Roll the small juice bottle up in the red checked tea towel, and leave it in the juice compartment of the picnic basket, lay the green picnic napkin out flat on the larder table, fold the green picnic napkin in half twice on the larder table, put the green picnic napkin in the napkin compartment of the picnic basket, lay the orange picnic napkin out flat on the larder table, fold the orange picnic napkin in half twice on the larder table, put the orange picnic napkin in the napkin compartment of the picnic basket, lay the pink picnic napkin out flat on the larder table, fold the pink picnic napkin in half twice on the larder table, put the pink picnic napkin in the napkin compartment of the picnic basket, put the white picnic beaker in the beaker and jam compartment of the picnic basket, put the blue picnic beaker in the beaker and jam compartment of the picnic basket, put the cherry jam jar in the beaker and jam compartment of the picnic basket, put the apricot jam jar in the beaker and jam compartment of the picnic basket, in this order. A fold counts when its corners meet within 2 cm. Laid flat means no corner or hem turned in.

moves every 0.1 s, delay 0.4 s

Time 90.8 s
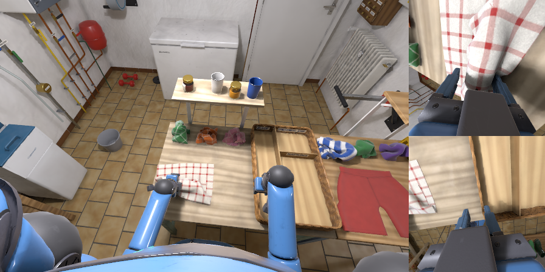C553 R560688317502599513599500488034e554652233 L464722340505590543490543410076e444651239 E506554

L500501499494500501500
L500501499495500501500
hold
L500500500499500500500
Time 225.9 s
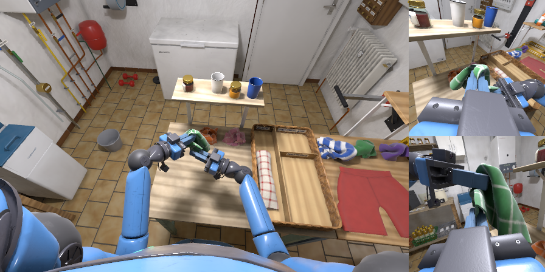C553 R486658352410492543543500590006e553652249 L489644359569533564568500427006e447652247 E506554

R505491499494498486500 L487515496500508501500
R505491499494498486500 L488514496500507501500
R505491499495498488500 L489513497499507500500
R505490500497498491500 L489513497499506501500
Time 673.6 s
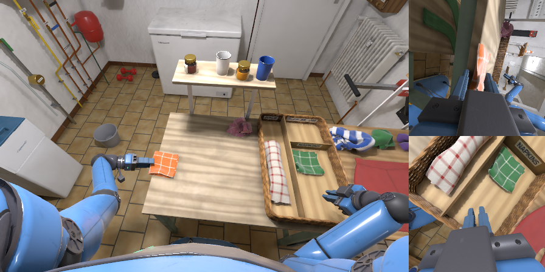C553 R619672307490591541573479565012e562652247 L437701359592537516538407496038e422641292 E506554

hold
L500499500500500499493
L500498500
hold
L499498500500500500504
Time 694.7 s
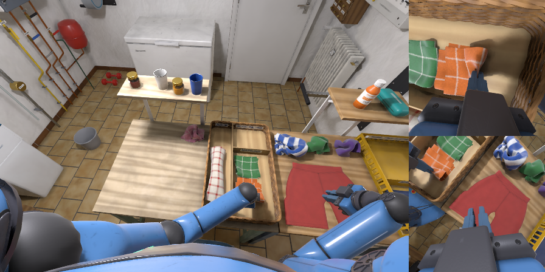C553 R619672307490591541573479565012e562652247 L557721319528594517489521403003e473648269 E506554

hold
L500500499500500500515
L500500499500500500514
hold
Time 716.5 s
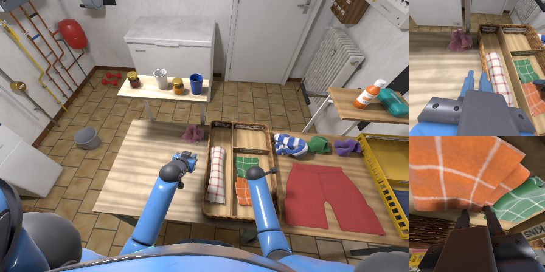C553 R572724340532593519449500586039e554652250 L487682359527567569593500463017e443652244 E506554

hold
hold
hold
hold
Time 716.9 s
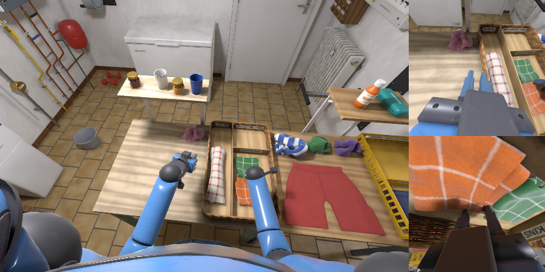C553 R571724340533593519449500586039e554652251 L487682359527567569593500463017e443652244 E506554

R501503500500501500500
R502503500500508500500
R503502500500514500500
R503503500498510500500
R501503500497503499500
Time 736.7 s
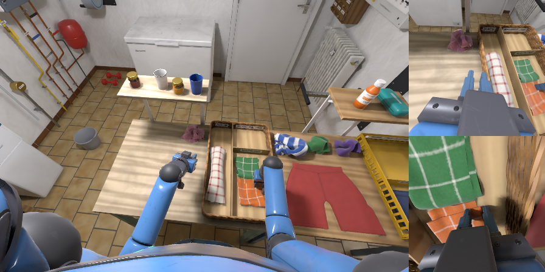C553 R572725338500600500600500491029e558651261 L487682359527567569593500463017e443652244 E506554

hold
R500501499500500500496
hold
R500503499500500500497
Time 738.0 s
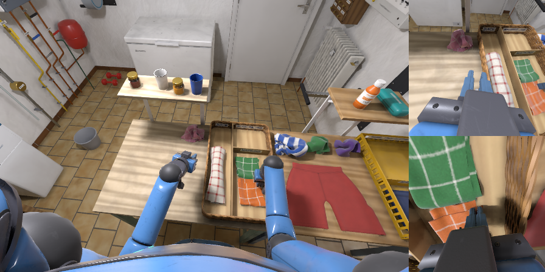C553 R572724338500600500600500491005e558651261 L487682359527567569593500463017e444652244 E506554

hold
hold
hold
R500505498
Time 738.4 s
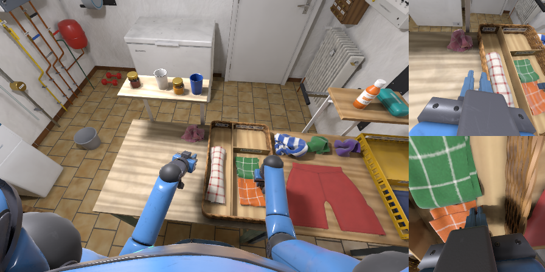C553 R572724338500600500600500491005e558651261 L487682359527567569593500463017e444652244 E506554

R500504498
R500503499
R500500499
R501496499
R501493499500500500504
R501491498500500500504
R501489497
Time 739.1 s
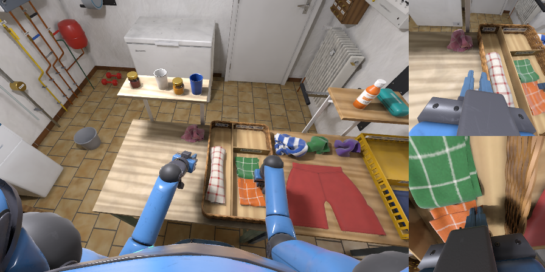C553 R572724338500600500600500491005e558651261 L487682359527567569593500463017e443652244 E506554

R500488496
R500488496
R500489495
R500490495
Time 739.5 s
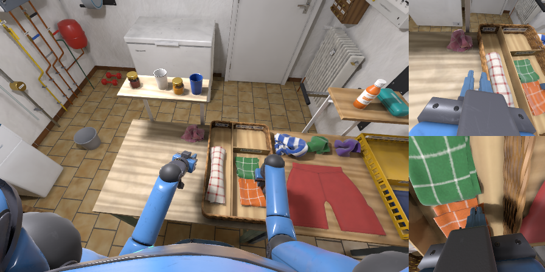C553 R572720337500600500600500491002e557651259 L487682359527567569593500463017e443652244 E506554

R500490495
R500490495
R500492496
R500495497
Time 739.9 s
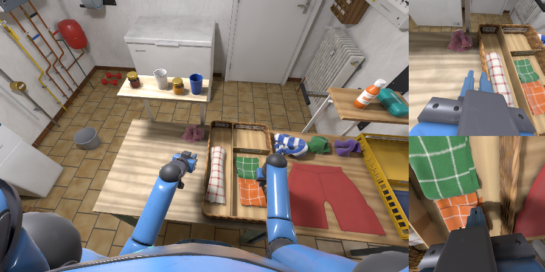C553 R572716336500600500600500491002e557651257 L487682359527567569593500463017e443652244 E506554

R500497498
hold
hold
hold
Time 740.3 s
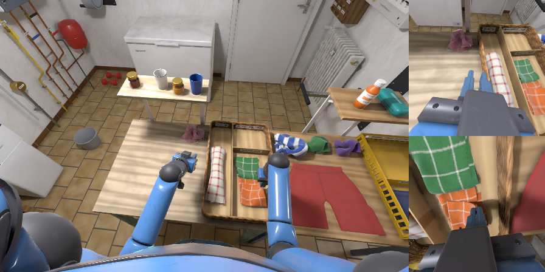C553 R572712333500600500600500491002e557652255 L487682359527567569593500463017e443652244 E506554

R500499500 L500500500500500500517
R499497500501500500500
R498493499502501500500 L500499499
R497488498503501500500 L499499499501501500500
R496481497505500500500 L499499499501502499500
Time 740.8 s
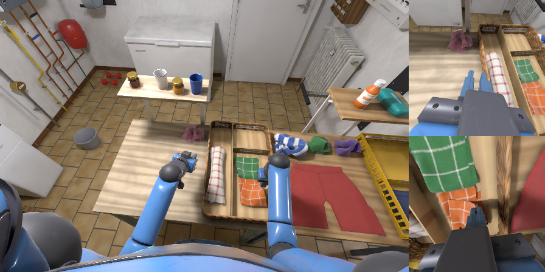C553 R572711333500600499600500491002e557652255 L487682359527567569593500463017e443652244 E506554

R496477496506500499500 L500498498501502499500
R495475495506501499500 L501497498501502499500
R494473495507501500500 L500498499501502499500
R494472496508501499500 L500499499501502499500
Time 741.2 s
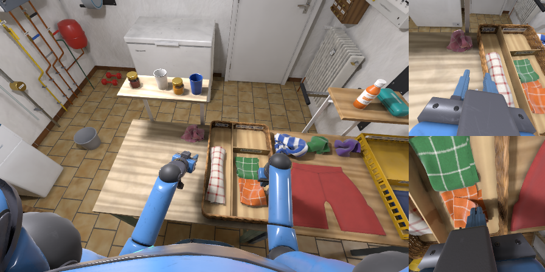C553 R571707332500600503599500490002e556652252 L487682359528566569593500462034e443652244 E506554

R493473497508502499500 L500498498502502499500
R493473499510503499500 L500497497502503499500
R493472500512503498500 L499497496502504499500
R493472499513504498500 L500497496502504498500
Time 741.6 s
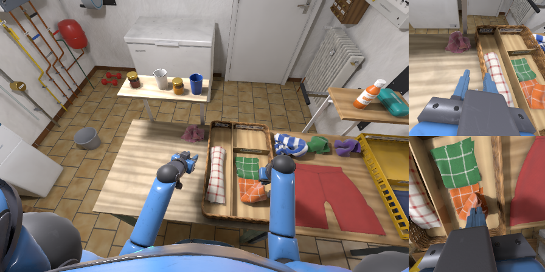C553 R569695331501599514599500489002e555653246 L487681359531565569591499459034e443652243 E506554

R493472499514504498500 L500497497502504498500
R494472500514504498500 L500498497503504498500
R494471501513505498500 L500498497503504498500
R494471503512505498500 L500498497502504499500
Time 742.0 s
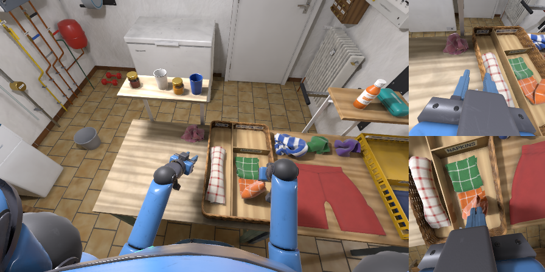C553 R566682330505595530599499484002e554652238 L487680357536562570589499455034e443651240 E506554

R494472504511505497500 L500497497502504499500
R495472505511506497500 L500497497502504498500
R497471505511506497500 L500497496502504498500
R497471505510505497500 L499497496502504499500
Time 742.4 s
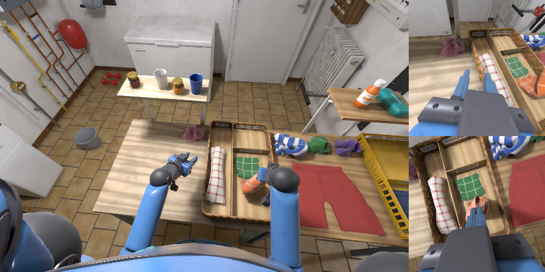C553 R562668331512586550597500476002e554652229 L487679356543558569586498449034e443651238 E506554

R496472505509505497500 L500497497502504499500
R494473507508506498500 L500497497502504498500
R492473509507506498500 L500498496502504498500
R492474512506506497500 L500498496502504498500
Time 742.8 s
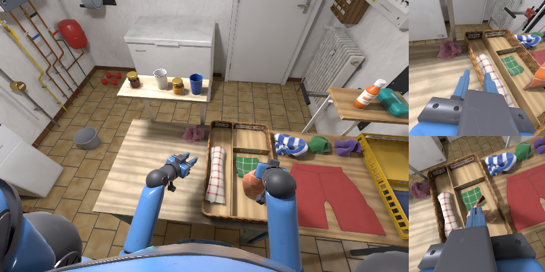C553 R561657332520577561595500469002e556651227 L487678354548555568583498444034e443651236 E506554

R492475513505507497500 L500497497502504498500
R491476513504507498500 L500497496502505498500
R491476513504507498500 L500497496503505498500
R490477513504507498500 L500497496503504498500
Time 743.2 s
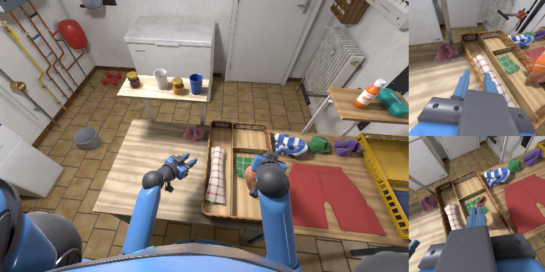C553 R558644336529568567592500461002e557652233 L487677353553552567579498439034e444650234 E506554

R489479514504506498500 L499497496502504498500
R487483515503506498500 L499497496502505499500
R484487517502505499500 L499497496503504499500
R483490520501505499500 L500497496503504498500
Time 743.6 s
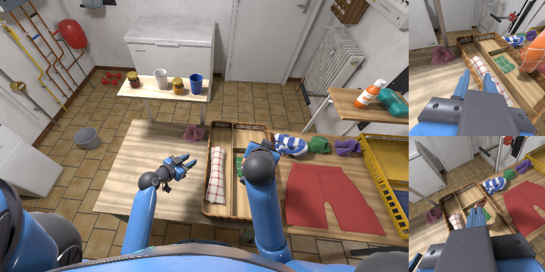C553 R554632342539562568586500450002e552652250 L487675351560547565574498433034e446650233 E506554

R483493521501505500500 L500497497502504498500
R482495520501504500500 L500497497502504498500
R481496519501504500500 L500497497502504498500
R481495519501504500500 L500498497502504499500
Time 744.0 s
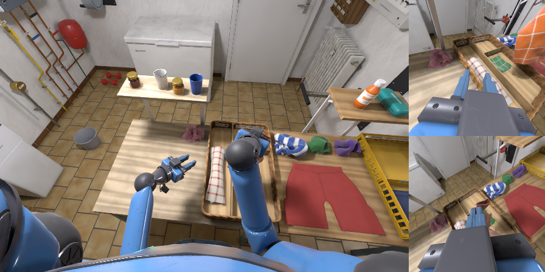C553 R547626350547559566582500442002e544650263 L486674349565543562569499428034e447650232 E506554

R483494518500504500500 L500498497502503499500
R487496515500503500500 L500498497501503499500
R490497511500502500500 L500498497501502499500
R494498506 L500499498501501499500
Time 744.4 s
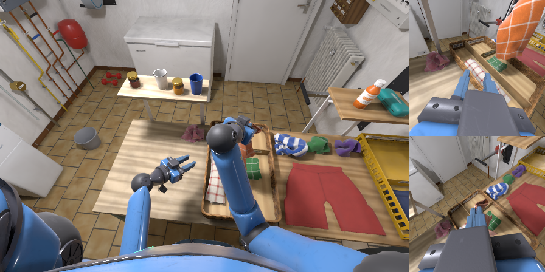C553 R539624359551558563578501437002e537646272 L486673348570539560565500424034e448650233 E506554

R497499501500501500500 L501499499
hold
R500500500
hold
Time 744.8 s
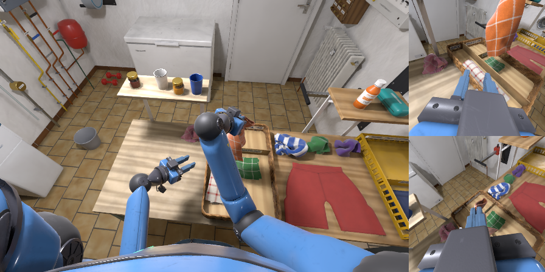C553 R535623364554558561575500434002e533643278 L486673346572537558563500422034e449650232 E506554

hold
hold
hold
hold
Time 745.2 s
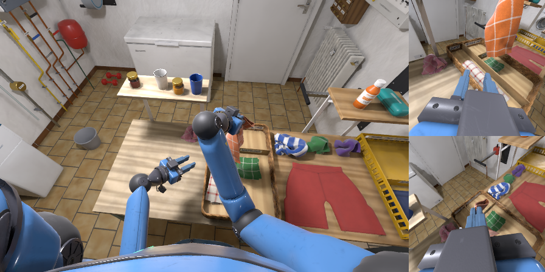C553 R534623364554558561575500434002e533643278 L486672347572537558563500422034e449650233 E506554

hold
hold
hold
hold
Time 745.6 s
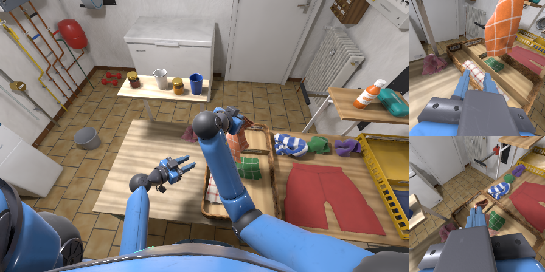C553 R534623364554558561575500434002e533643278 L486672347572537558563500422034e449650233 E506554

hold
hold
hold
hold
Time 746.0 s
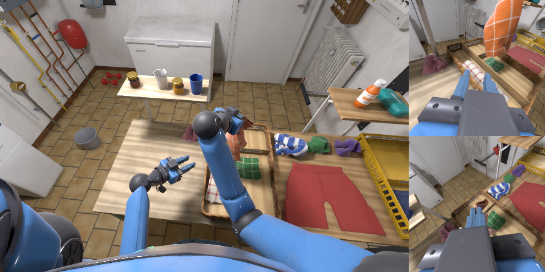C553 R534623364554558561575500434002e533643278 L486672347572537558563500422034e449650233 E506554

hold
hold
hold
hold
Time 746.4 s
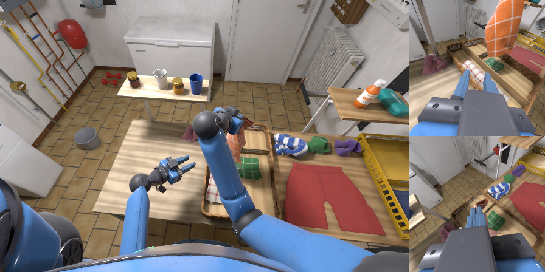C553 R534623364554558561575500434002e533643278 L486672347572537558563500422034e449650233 E506554

hold
hold
hold
hold
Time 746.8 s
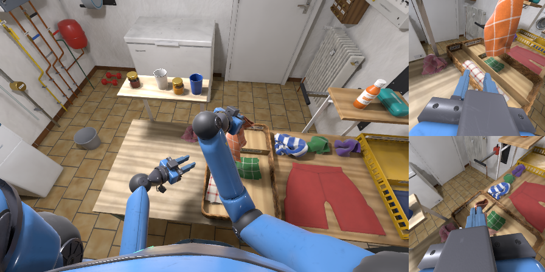C553 R534623364554558561575500434002e533643278 L486672347572537558563500422034e449650233 E506554

hold
hold
hold
hold
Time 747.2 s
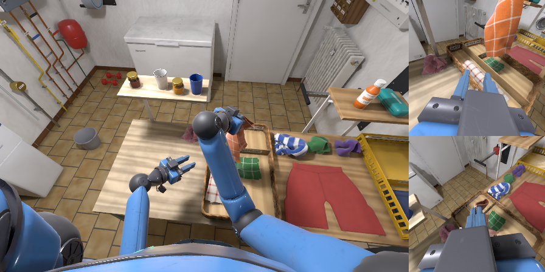C553 R534623364554558561575500434002e533643278 L486672347572537558563500422034e449650233 E506554

hold
hold
hold
hold
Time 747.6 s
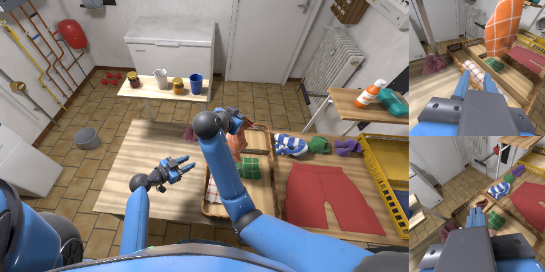C553 R534623364554558561575500434002e533643278 L486672347572537558563500422034e449650233 E506554

hold
hold
hold
B500502500
